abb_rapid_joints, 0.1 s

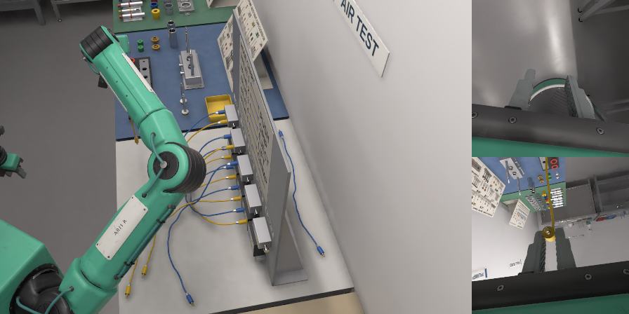R joints 128 20 -94 82 -83 55 33, 679 51 600, 65 50 -58, -61 80 1, 14. L joints 97 82 -103 143 70 -83 83, 395 348 162, 25 8 -96, 34 -94 1, 40. Torso joints 670. Base. Camera -95 -759 1355, 58 31 -76, 47 -88 0
T_ROB_R: MoveAbsJ [128.2,20.3,-94.4,82.2,-82.5,54.7,33.3], vmax, fine, tool0;
T_ROB_R: g_MoveTo 13.7;
T_ROB_L: MoveAbsJ [97.3,81.9,-103.3,143.4,70.2,-83.1,83.1], vmax, fine, tool0;
T_ROB_L: g_MoveTo 39.7;
Set_torso [670.1];
Set_base [0.0,0.0,0.0];

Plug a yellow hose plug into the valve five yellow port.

T_ROB_R: MoveAbsJ [128.2,20.3,-94.4,82.2,-82.6,54.7,33.4], vmax, fine, tool0;
T_ROB_R: g_MoveTo 0.0;
